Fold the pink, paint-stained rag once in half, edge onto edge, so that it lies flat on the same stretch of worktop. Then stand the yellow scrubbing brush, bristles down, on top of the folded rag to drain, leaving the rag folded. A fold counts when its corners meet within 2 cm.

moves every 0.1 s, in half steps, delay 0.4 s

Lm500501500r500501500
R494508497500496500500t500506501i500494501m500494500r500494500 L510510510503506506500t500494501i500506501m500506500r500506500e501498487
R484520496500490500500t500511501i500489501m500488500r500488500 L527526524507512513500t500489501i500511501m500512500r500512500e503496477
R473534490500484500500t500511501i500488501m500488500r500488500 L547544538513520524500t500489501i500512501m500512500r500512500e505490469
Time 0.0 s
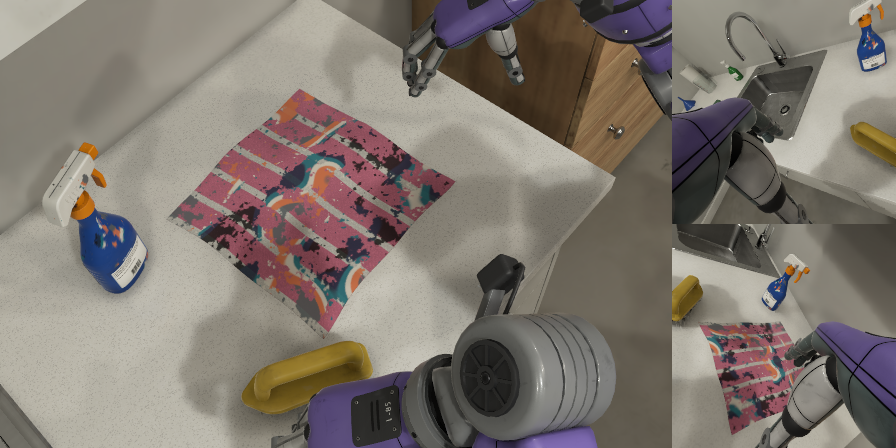C559 R525660396500600500400500498096t515488623i521606624m504606625r487607622e592670402 L494648290500600500600500503096t515512623i521394624m504394625r487393622e522635224

R466542489500480500500t500512500i500488500m500488500r500488500 L560558550516528530500t500488500i500512500m500512500r500512500e501504473
R459548488500476500500t500512500i500489500m500488500r500488500 L570568557519534532500t500488500i500512500m500512500r500512500e496524490
R457552486500474500500t500512500i500489500m500488500r500488500 L573574560521534532500t500488500i500511500m500512500r500512500e489544503
R457552486499476501500t500513500i500489500m500488500r500488500 L570572560521534532500t500495500i500502500m500502500r500506500
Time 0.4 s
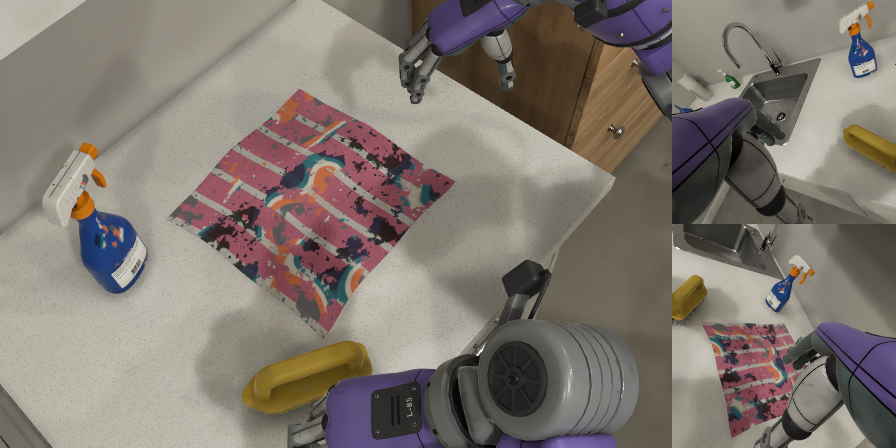C559 R523662396500600500400500493087t515496624i521597626m504598625r488598622e592671402 L497651294494600503600506497087t515504624i521403626m504402625r488402622e523634222

R459550488499476501500t500511500i500489500m500488500r500489500 L570572560520534534500t501481498i500509499m500505499r500505500
R459550488499476501500t500504500i500498500m500499500r500495500 L573572560520534534500t500497500i500504500m500504500
R459550488501476501500t501517497i500490498m500495499r500496500 L568570559520534534500t500493500i500505500m500504500e495552545
R459550488501476501500t500501500i500497500m500497500r500498500 L568572559520534534500t499505500i500499500m500502500e496552550
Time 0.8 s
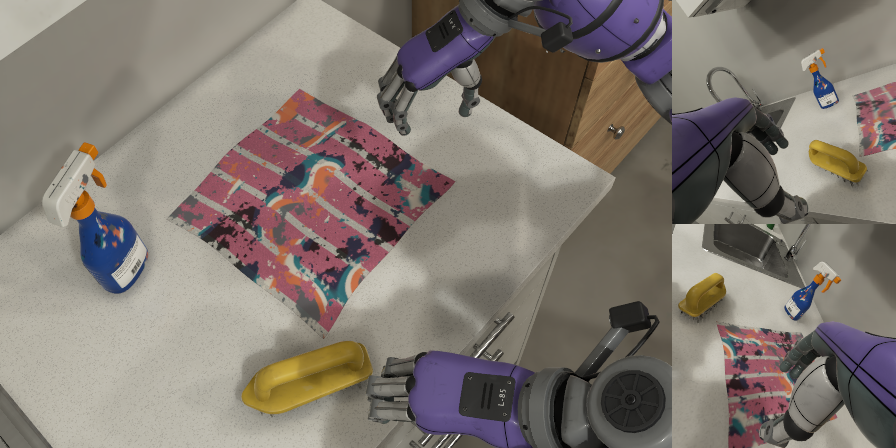C559 R514672393501600500403501476059t515510624i521583626m504584625r488584622e592672402 L510665306473594519592531478059t515490624i521417626m504417625r488416622e522638220

R459548488500476500500t500502500i500497500m500498500 L567570557520534534500t500503500m500501500e500554554
R457550486499474501500t501513497i500491499m500494499 L568572559520534534500i500499500e505580552
R459550488500474503500t500498500i500501500m500499500 L566572559520534534500e513612538
R465548488500474503500 L563570556523534534500e521628518
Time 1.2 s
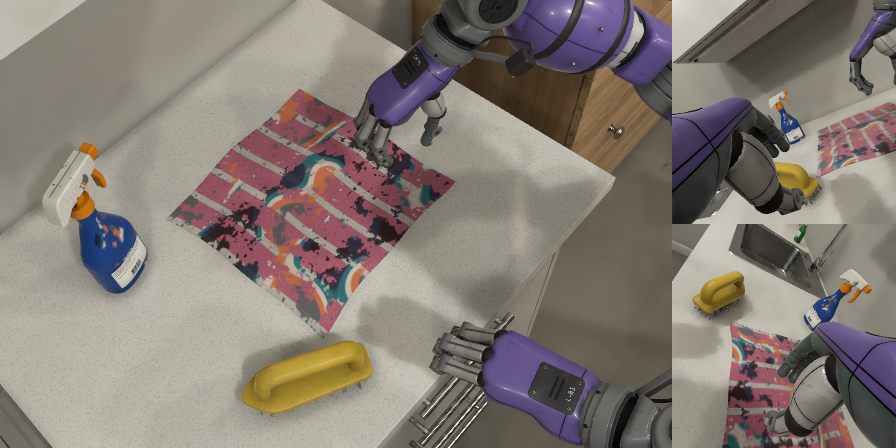C559 R506683390500600500408501460037t515523624i521573625m504576625r488575622e591670402 L523679319458582540574556463047t515482624i521422625m504420625r488420622e520649227

R470544490500472500500 L558566552521534535500e530628501
R473546493500478500500 L548568542519528530500e538622487
R475554495 L538576535513520521500e549620478
R482554493 L523578522506512511500e554606474
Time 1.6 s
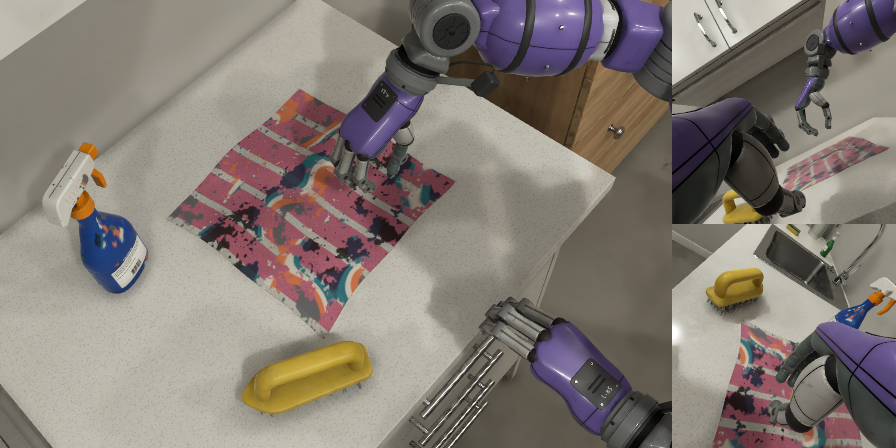C559 R498693387500600500417500444028t516527623i521569625m504572625r488574622e588661403 L537693332452564560548576457050t515485624i521421625m504421625r488420622e521665237

R489546497 L510574513e552590470
R496536499 L501562504501502501500e545568471
R499524499 L497544500e532542479
R500512500 L497526500e517520489
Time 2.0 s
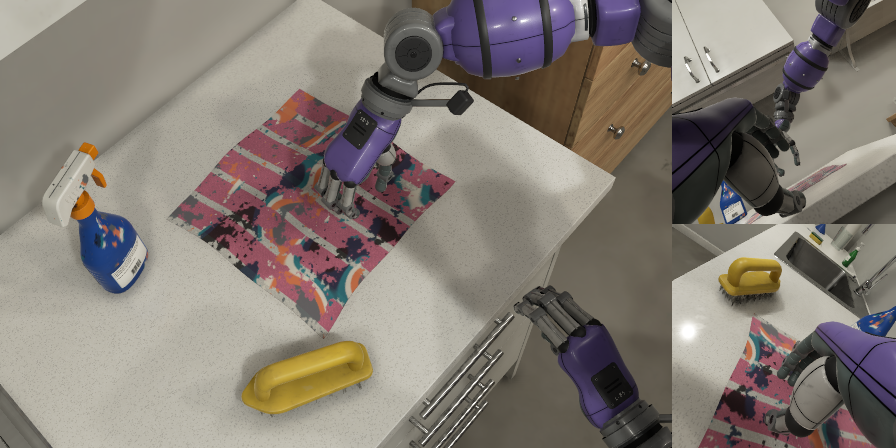C559 R492703385501600500425501434038t515520624i521573625m504573625r488574622e581644402 L547707342454548575526588460050t515485624i521421625m504421625r488420622e529690237

R500506500 Le507508496
hold
hold
L499500499
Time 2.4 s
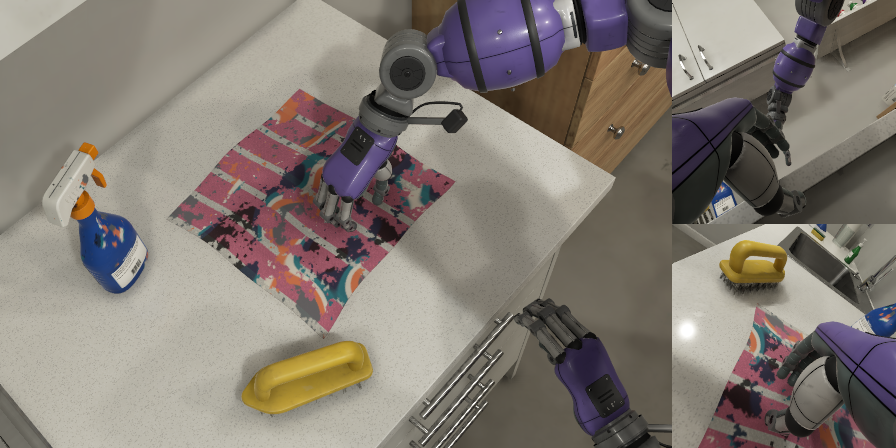C559 R491710385500600500425500434038t515520624i521573625m504573625r488574622e579644401 L548719343454547576524588460050t515485624i521421625m504421625r488420622e538705232

R500504503
R501510507499500501500
R501516507
R501520504
R499518501
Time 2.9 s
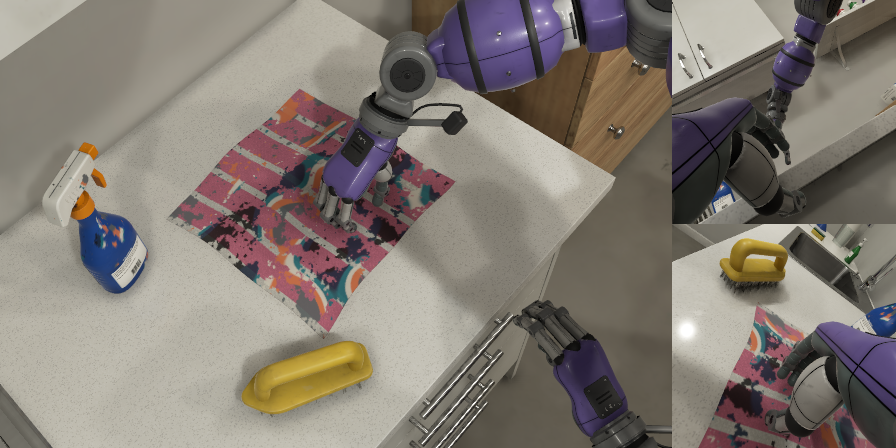C559 R491710385500600500425500434038t515520624i521573625m504573625r488574622e579644401 L547719343454547576524588460050t515485624i521421625m504421625r488420622e539706231

R500514500
R500512500
R500510500
R500510500
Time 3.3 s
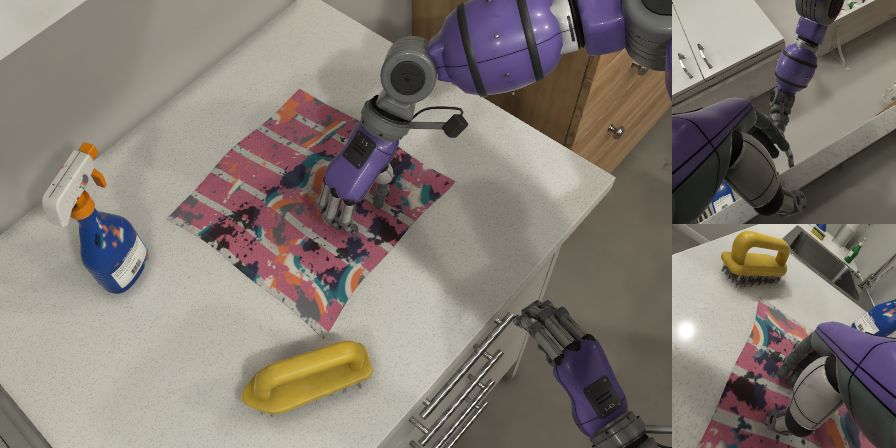C559 R492714386500600500425500434038t515520624i521573625m504573625r488574622e578645402 L547719343454547576524588460050t515485624i521421625m504421625r488420622e539706231

Rm500501500
Rt500501501
hold
hold
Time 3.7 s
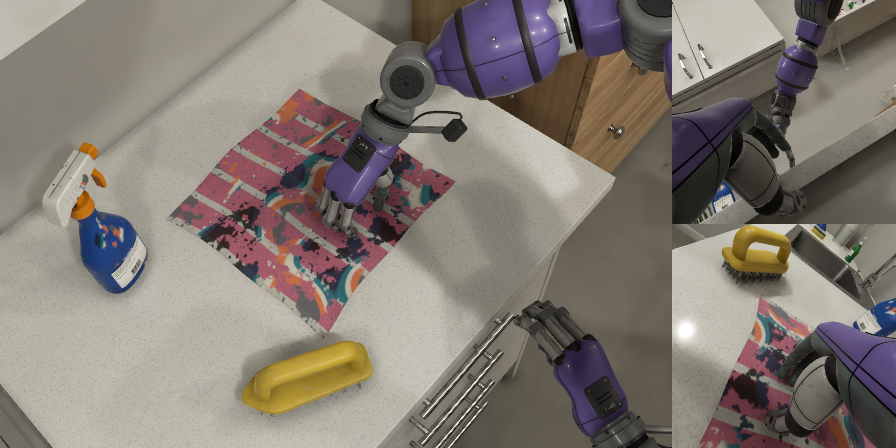C559 R491715386499600500425499434038t515520624i521573625m504573625r488574622e578645401 L547719343454547576524588460050t515485624i521421625m504421625r488420622e539706231

hold
L499500501
R506510503
R513510504i500501501
R523508505t499501500
R534508508t500499500
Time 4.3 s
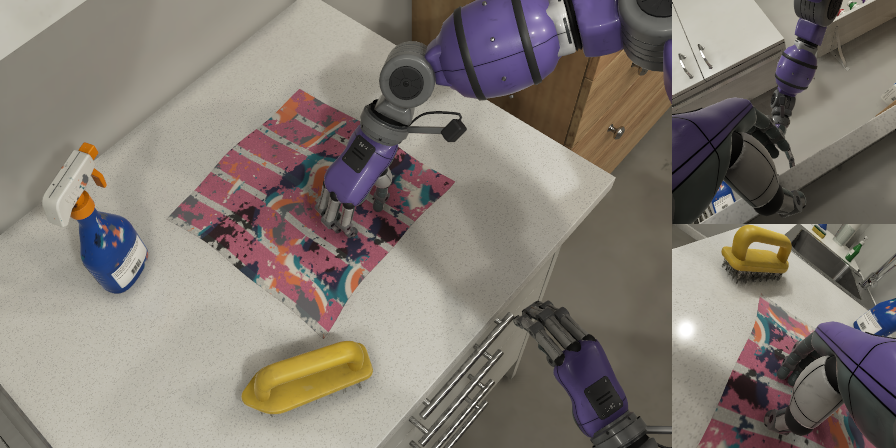C559 R491715386500600500425500434038t515520625i521573625m504573625r488574622e577645401 L547719342454547576524588460050t515485624i521421625m504421625r488420622e539706231

R541508507t500498500
R545510505i500498500
R548510500
R549508495t501497500
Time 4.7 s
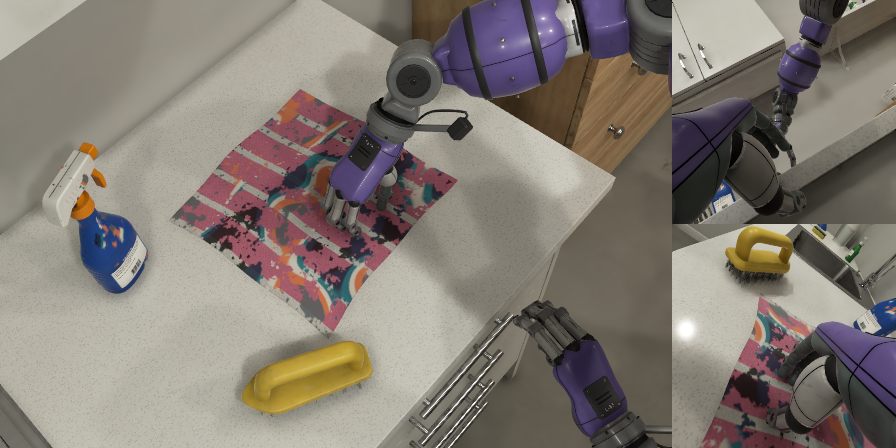C559 R494715387499600500425499434037t515522624i521575626m504573625r488574622e580647402 L547719343454547576524588460050t515485624i521421625m504421625r488420622e539706231

R544508490i500498499
R535510487
R523510489
Rt502498501
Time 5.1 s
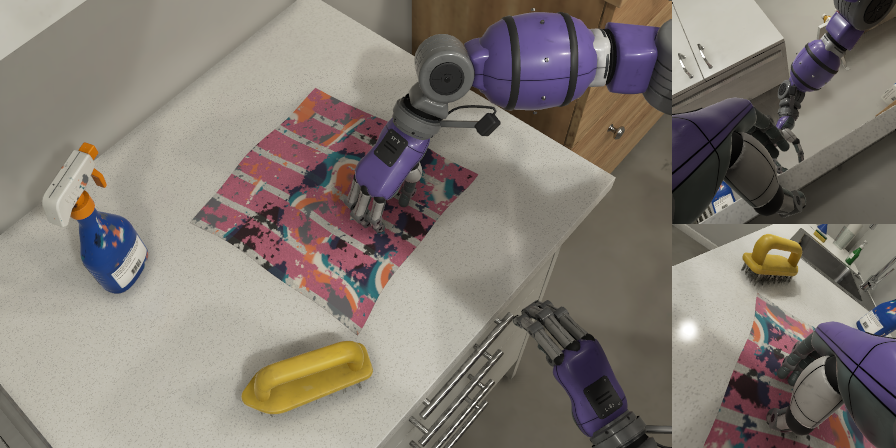C559 R502715388498600499425498434037t514522624i521574626m504573625r488574622e591667403 L547719343455547576524588460050t515485624i521421625m504421625r488420622e539706231

R506508497i501500500
hold
Rt503497500
Rt504497500
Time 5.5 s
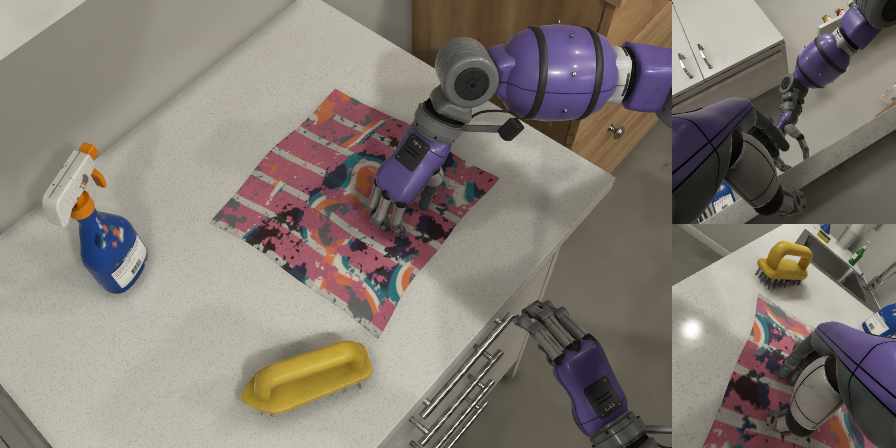C559 R508715386499600500425499434037t513521624i521572625m504573625r488574622e598676401 L547719343454547576524588460050t515485624i521421625m504421625r488420622e539706231

R508508494i500501500
R515508487t503498501
R527508476t502498501
R535508467500502500500t501504500i499498500m500499500r500494500
R544508461t501510499i499495500m500498500
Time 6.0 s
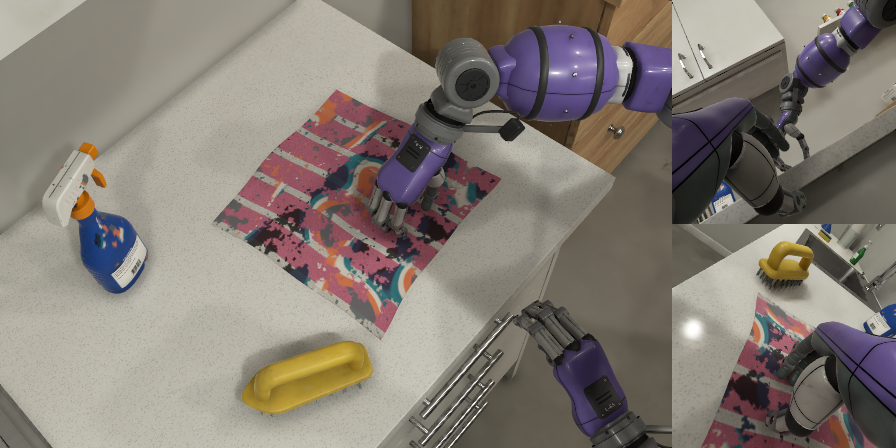C559 R509715385499600500425500434038t515520624i522572625m504573625r488574622e598676401 L547719343454547576524588460050t515485624i521421625m504421625r488420622e539706231

R551508454499502499500t501512498i499494500m500497500
R553508451499502499500t501508499m500497500r500497500
R553508449499502499500t501502500m500497500r500497500
R553508449499502499500i501500500r500496500
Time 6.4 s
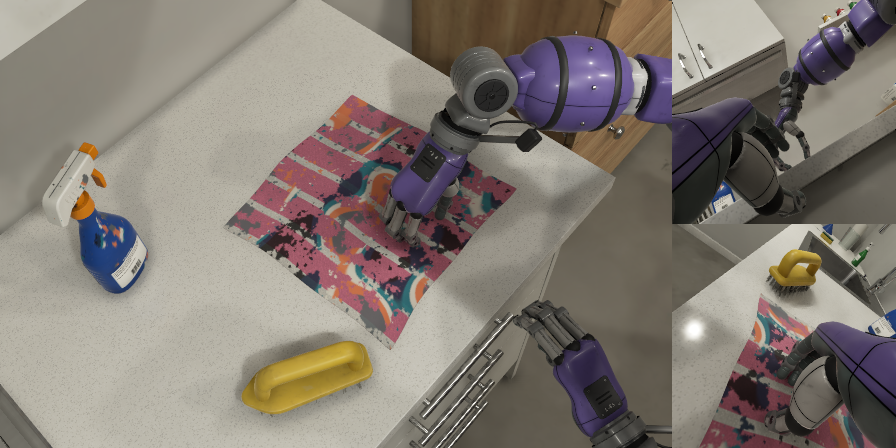C559 R514715380499600500424500435037t514520624i521572625m504573625r488571622e602680400 L547719343454547576524588460050t515485624i521421625m504421625r488420622e539706231

R555506450500502497500t500498500
R549508456500502497500t500498501r500497500
R541508461t500497501i500501501
R529508473
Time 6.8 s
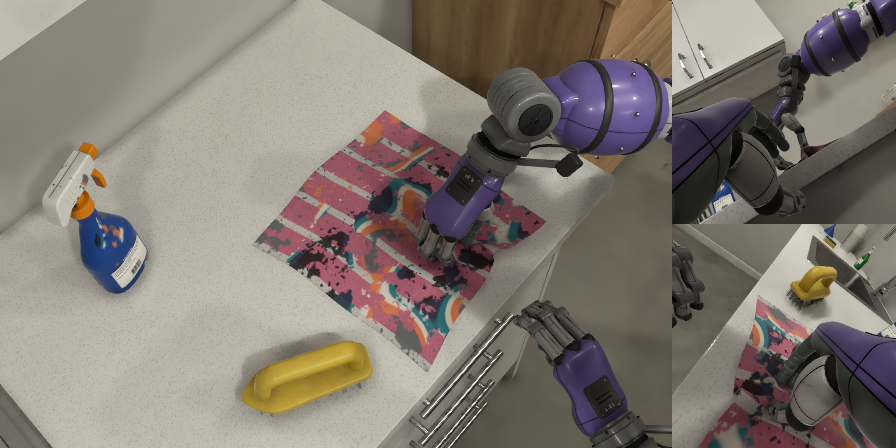C559 R524715371499600500423499436022t515530623i520566625m504569625r488566622e611687396 L547719343454547576524588460050t515485624i521421625m504421625r488420622e539706231

R521508481499502499500t501497501
R513508490m500499501
Rr500499500
Rm500499500
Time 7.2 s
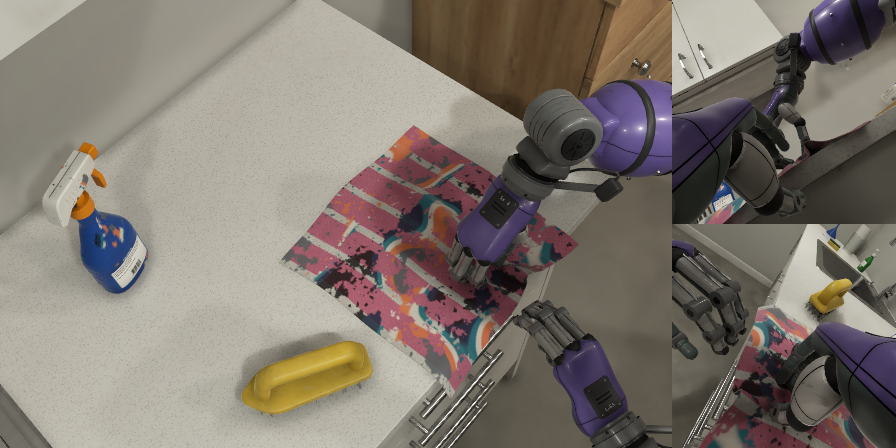C559 R533715363499600500422499437023t514529623i521566625m504568625r488563622e619691391 L547719343454547576524588460050t515485624i521421625m504421625r488420622e539706231

Rm500499500
Rr500499500
hold
R500496500
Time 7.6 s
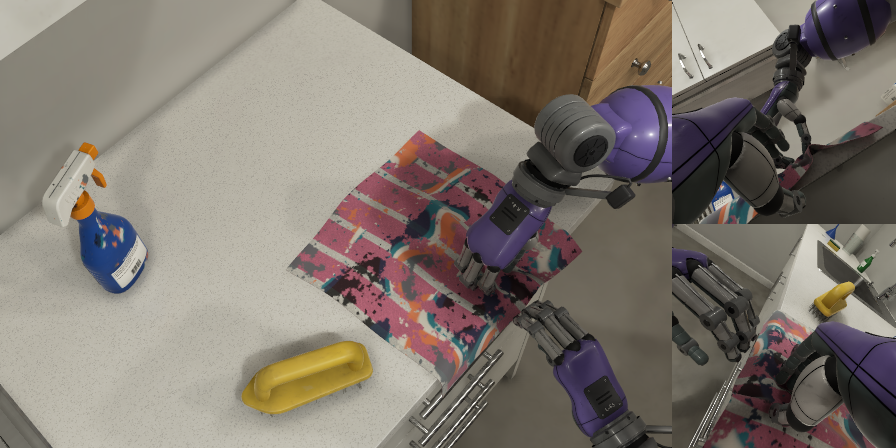C559 R535715361499600500422499438024t514528624i520566625m504567625r488562622e621692390 L547719343454547576524588460050t515485624i521421625m504421625r488420622e539706231

R494472506 L501500501e507510499
R475456520500498500500t501500500 L503500503500498500500e513516496
R447462543501492499500t500495500i500505500m500505500r500511500 L503502503e518518496
R423478561501488499500t500494500i500507500m500507500r500510500 L503502503500498500500e518518496
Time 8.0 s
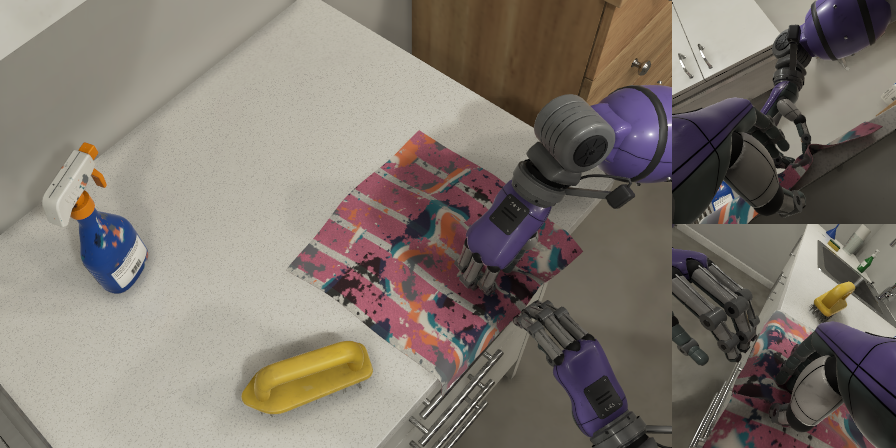C559 R535715361499600500422499437023t514528624i521566625m504567625r488561622e621692390 L547719343454547576524588460050t515485624i521421625m504421625r488420622e539706231

R414494570500488500500m500506500r500511500 L501504504e517518497
R413500571500488500500 L504502504500498500500e517518497
R410500571500488500500 L506502503e518518498
R411502570500488500500 L504502504500498500500e516514498
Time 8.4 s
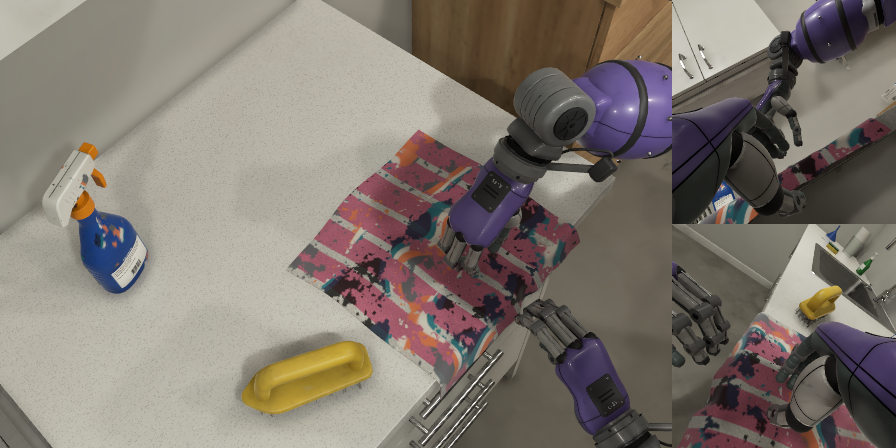C559 R528708367500600500424500435029t515525624i521569625m504569625r488566622e614688394 L548719343454547575524588460050t515485624i521421625m504421625r488420622e541708230

R411502570500488500500 L504502504
R420504570501492501500e407350501 L504500504
R431508561503494503500e408388485 L504502501
R451520539501494501500 L503502500499498499500
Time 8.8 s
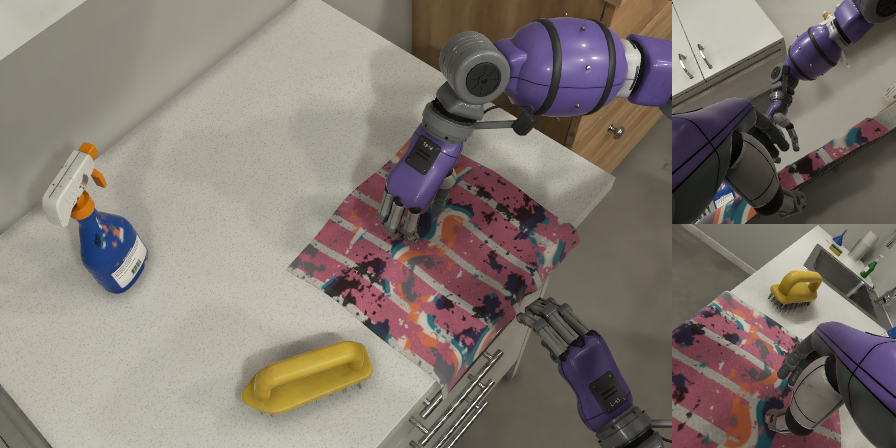C559 R510708381501600499430500428038t515521624i521573625m504573625r488574622e598674402 L549720344453547575525588460050t515485624i521421625m504421625r488420622e544712230

R472526520 L501500501
R489524509 L501500501
L501500501
hold
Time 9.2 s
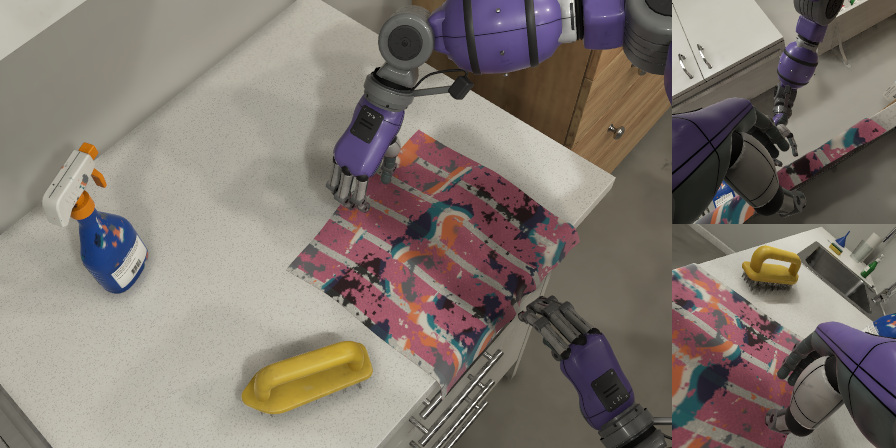C559 R494709393501600500435501424038t515521624i521573625m504573625r488574622e579647402 L549720344452547574525588460050t515485624i521421625m504421625r488420622e546713230

hold
R500502500
L494500503
L480502511501502501500
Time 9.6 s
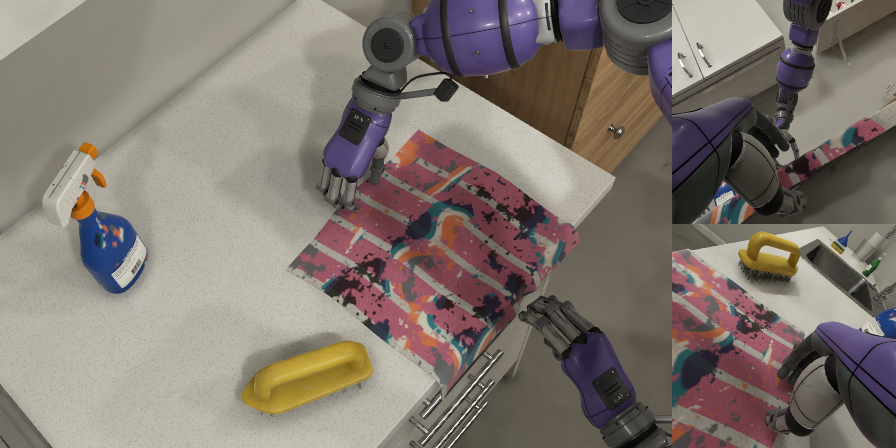C559 R492713395501600500436500423038t515521624i521573625m504573625r488574622e572645400 L550720345452548574526588460050t515485624i521421625m504421625r488420622e546714231

L466502523
R500500500500502500500 L459502533501502501500
R501500501 L462502536e487486524
L469500529e487486521
R500502500 L478492517
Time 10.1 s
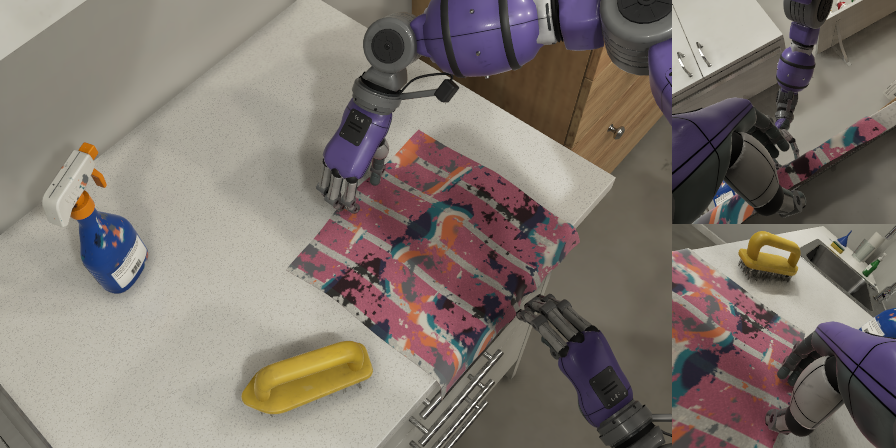C559 R492713395501600500436500423038t515521624i521573625m504573625r488574622e573645400 L548720346452547574526588460050t515485624i521421625m504421625r488420622e546713231

R500502500 L490482507
R500500500501502501500 L499472501
R501500501 L500464500
L501464499
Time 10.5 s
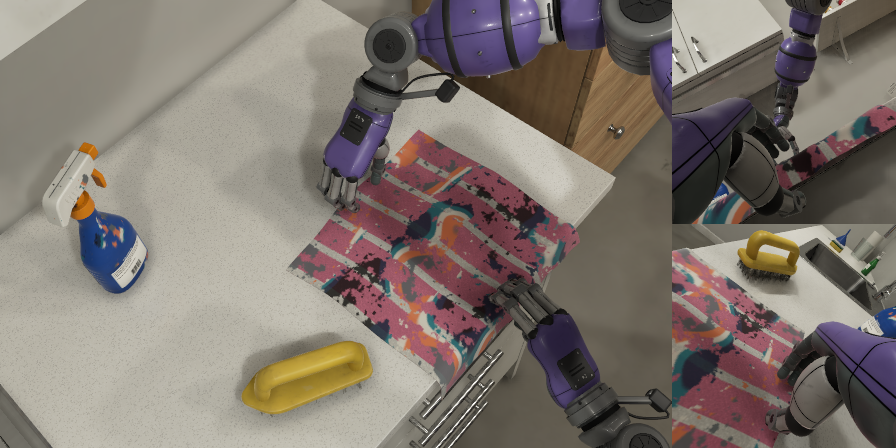C559 R492713395501600500435500424038t515521624i521573625m504573625r488574622e573645400 L540720352453546575524589461050t515485624i521421625m504421625r488420622e543711235

L501468499e487488502
L501476499e489488503
hold
hold
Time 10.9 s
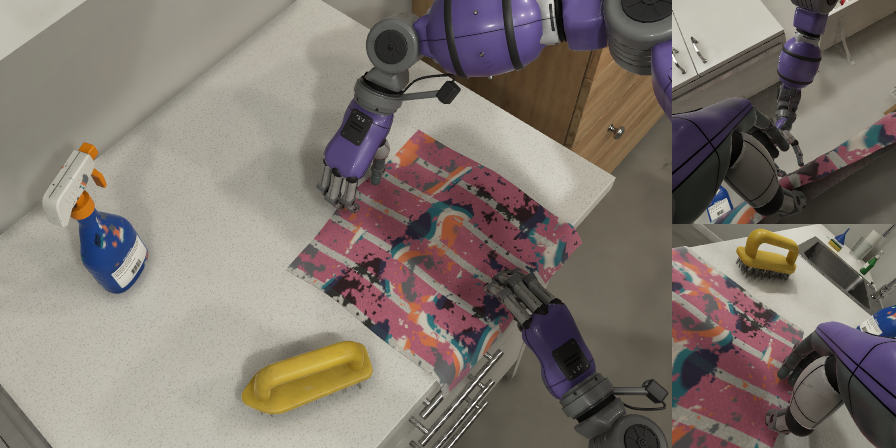C559 R492713395500600500434500424038t515521624i521573625m504573625r488574622e574645400 L539715353453546575525589461050t515485624i521421625m504421625r488420622e542709236

hold
hold
hold
hold
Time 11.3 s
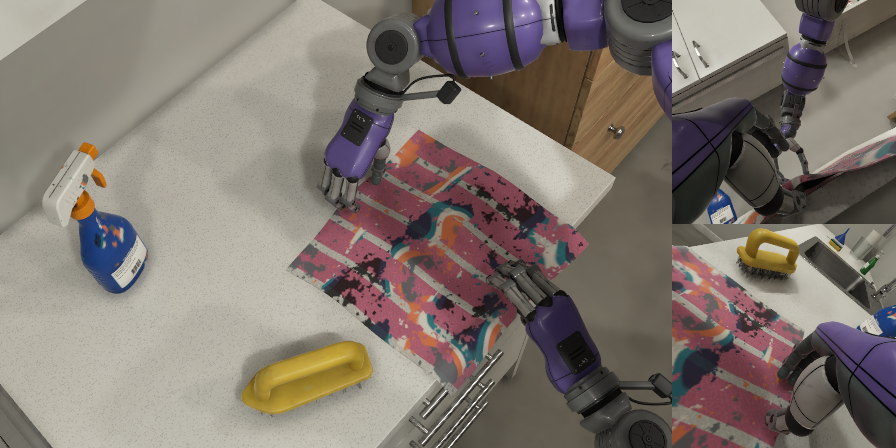C559 R492713395500600500435500424038t515521624i521573625m504573625r488574622e574645400 L539710353453547575525589461050t515485624i521421625m504421625r488420622e540707236

hold
L501502499t500496500i500504500m500504500r500504500
L501504499500500497500t500495500i500505500m500505500r500505500
L501506499i500505500r500505500
L500508497t500496500i500505500m500505500r500505500
L501508496t500496500i500505500m500505500r500505500
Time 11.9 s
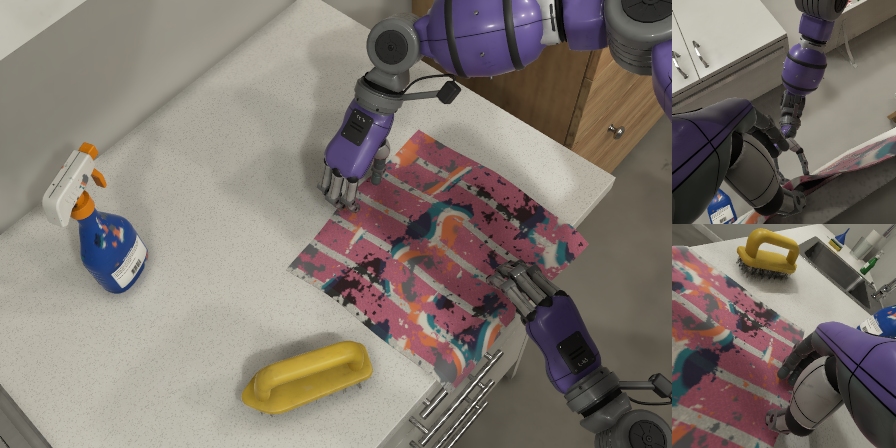C559 R492713395500600500435500424038t515521624i521573625m504573625r488574622e574645400 L539710353453546575525589461050t515485624i521421625m504421625r488420622e540707236

L501506496i500505500r500505500
L503506497t500496500i500505500m500505500r500505500
L501506499t499496500i500505500m500505500r500505500
L501504499i500505500r500505500
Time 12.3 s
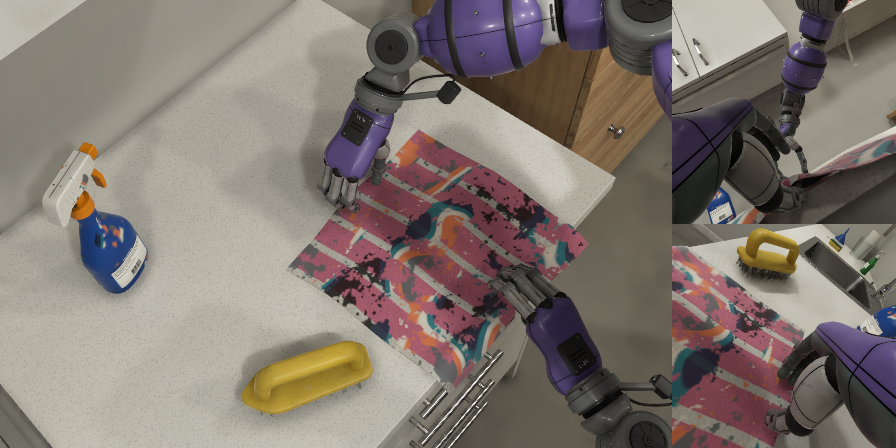C559 R492713395500600500435500424038t515521624i521573625m504573625r488574622e574645400 L540711352453547575526588461040t515481624i521426625m504426625r488425622e540708236

Lt500496500i500505500m500505500r500505500
Lt500496500i500505500m500505500r500505500
Lt500496500i500505500r500505500
Lt500496500i500505500m500505500r500505500
